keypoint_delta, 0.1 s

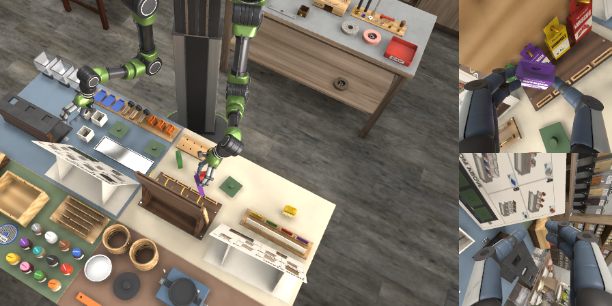R -609 1545 1002, -60 50 -63, -35 -86 -36, 32, tips 0 -25 145, 12 23 146, -12 24 147. L -6 1603 760, -46 67 -59, -33 48 81, 50, tips 0 34 145, 12 -35 147, -12 -31 146. Base. Camera 2602, 7 87 49, 100 -8 0

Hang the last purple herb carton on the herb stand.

R500500500502504502498496498t500500500i500500500m500500500 L481475496508491481519517510t500490498i500512498m500506499 B500500500
